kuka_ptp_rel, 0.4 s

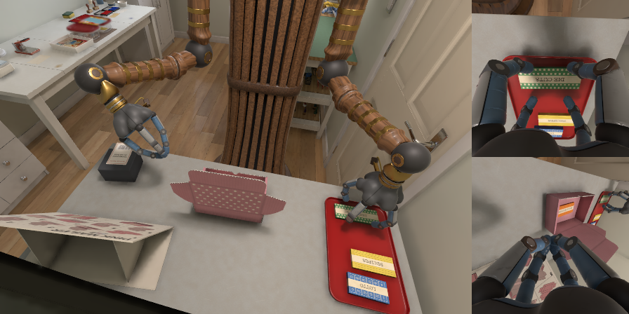R joints -4 -3 31 107 43 -111 -63, 495 -276 189, 13 62 -77, 61 56 55, 0, tips 0 -9 180, 8 1 179, -2 9 180, -10 -1 179. L joints 26 -2 -1 96 0 -94 -69, 481 425 46, -1 0 -100, -72 70 0, 96, tips 0 58 179, 58 0 179, 0 -58 179, -58 0 179. Torso joints 616. Base. Camera 948 48 751, -65 -11 -75, -20 98 3

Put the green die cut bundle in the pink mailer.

L: PTP_REL {A1 -0.14, A2 0.19, A3 0.09, A4 -3.57, A5 0.19, A6 3.64, A7 -0.45}
L: GRIP(96.3)
